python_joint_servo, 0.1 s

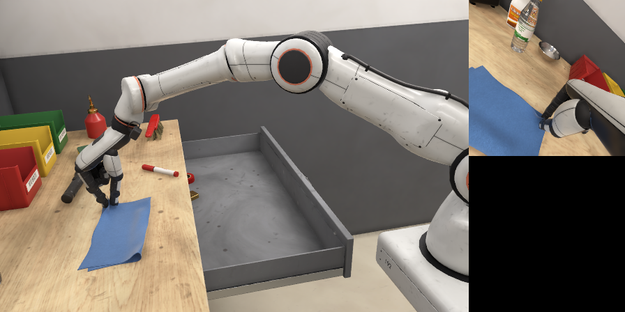R joints 38 57 51 11 54 -65, 749 -434 183, -6 -3 -100, 100 -2 -6, 0, tips 21 57 178, 23 77 179, 9 64 92, -14 60 82, -31 59 74. Torso joints 540. Camera 560 478 669, -15 -90 -40, -98 18 -6
arm.servo_j([0.662, 1.000, 0.882, 0.200, 0.938, -1.142])
arm.gripper.move(0.000)
arm.move_thumb(0.021, 0.057, 0.178)
arm.move_index(0.023, 0.077, 0.179)
arm.move_middle(0.009, 0.064, 0.092)
arm.move_ring(-0.014, 0.060, 0.082)
arm.move_little(-0.031, 0.059, 0.074)
torso.move(0.540)

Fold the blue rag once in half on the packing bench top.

arm.servo_j([0.662, 1.010, 0.864, 0.197, 0.952, -1.151])
arm.move_thumb(0.022, 0.066, 0.175)
arm.move_index(0.025, 0.065, 0.176)
arm.move_ring(-0.015, 0.060, 0.082)
arm.move_little(-0.030, 0.059, 0.074)
